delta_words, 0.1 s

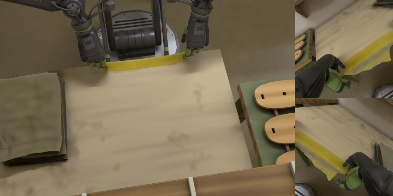R -149 913 513, 14 98 16, 23 12 -97, 27, tips 15 18 124, 15 76 125, 7 44 74, -10 40 66, -22 39 60. L 134 912 557, -18 98 11, -6 -13 99, 28, tips 15 -17 124, 15 -77 126, 7 -43 75, -10 -40 66, -21 -40 59. Base. Camera 931, 0 93 37, 100 0 0

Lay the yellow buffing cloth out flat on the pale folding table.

R left 1 down 3 away 1 tipaway 1 open 1t500500500i499500500m500500500r500500500l500500500 L down 3 away 2 tipaway 1 close 1t500500500i500501500m500500500r500500500l500500500 B500500500
